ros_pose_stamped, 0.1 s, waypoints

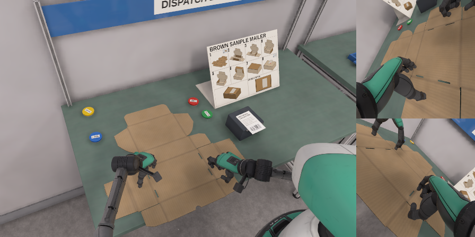R 398 -114 906, 20 7 -98, 95 21 21, 25, tips 16 19 106, 16 75 108, 6 44 74, -10 40 66, -21 39 59. L 526 129 920, -3 3 -100, -54 84 4, 81, tips 15 1 125, 21 -95 125, 4 -96 126, -12 -95 122, -28 -99 105. Base. Camera 53 371 1834, 53 -41 -74, -55 -83 7
right_pose: {position: {x: 0.3982, y: -0.1140, z: 0.9058}, orientation: {x: 0.622, y: 0.776, z: 0.093, w: 0.056}}
right_gripper: {position: 0.0247}
right_thumb: {thumb_x: 0.0165, thumb_y: 0.0194, thumb_z: 0.1063}
right_index: {index_x: 0.0163, index_y: 0.0747, index_z: 0.1076}
right_middle: {middle_x: 0.0061, middle_y: 0.0435, middle_z: 0.0742}
right_ring: {ring_x: -0.0097, ring_y: 0.0405, ring_z: 0.0661}
right_little: {little_x: -0.0212, little_y: 0.0393, little_z: 0.0593}
left_pose: {position: {x: 0.5257, y: 0.1288, z: 0.9201}, orientation: {x: 0.279, y: -0.960, z: -0.019, w: 0.011}}
left_gripper: {position: 0.0809}
left_thumb: {thumb_x: 0.0150, thumb_y: 0.0006, thumb_z: 0.1249}
left_index: {index_x: 0.0209, index_y: -0.0947, index_z: 0.1253}
left_middle: {middle_x: 0.0042, middle_y: -0.0959, middle_z: 0.1255}
left_ring: {ring_x: -0.0122, ring_y: -0.0949, ring_z: 0.1217}
left_little: {little_x: -0.0284, little_y: -0.0987, little_z: 0.1052}
base: {forward: 0.0000, left: 0.0000, turn_left: 0.000}

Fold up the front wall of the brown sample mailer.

right_pose: {position: {x: 0.3645, y: -0.0799, z: 0.9069}, orientation: {x: 0.586, y: 0.795, z: 0.131, w: 0.085}}
right_gripper: {position: 0.0243}
right_thumb: {thumb_x: 0.0162, thumb_y: 0.0193, thumb_z: 0.1068}
right_index: {index_x: 0.0165, index_y: 0.0740, index_z: 0.1079}
right_middle: {middle_x: 0.0061, middle_y: 0.0436, middle_z: 0.0741}
right_ring: {ring_x: -0.0097, ring_y: 0.0405, ring_z: 0.0667}
right_little: {little_x: -0.0205, little_y: 0.0392, little_z: 0.0595}
left_pose: {position: {x: 0.5231, y: 0.1004, z: 0.9195}, orientation: {x: 0.173, y: -0.985, z: -0.011, w: 0.006}}
left_gripper: {position: 0.0724}
left_thumb: {thumb_x: 0.0150, thumb_y: -0.0032, thumb_z: 0.1249}
left_index: {index_x: 0.0209, index_y: -0.0912, index_z: 0.1259}
left_middle: {middle_x: 0.0042, middle_y: -0.0932, middle_z: 0.1256}
left_ring: {ring_x: -0.0122, ring_y: -0.0915, ring_z: 0.1217}
left_little: {little_x: -0.0273, little_y: -0.0936, little_z: 0.1072}
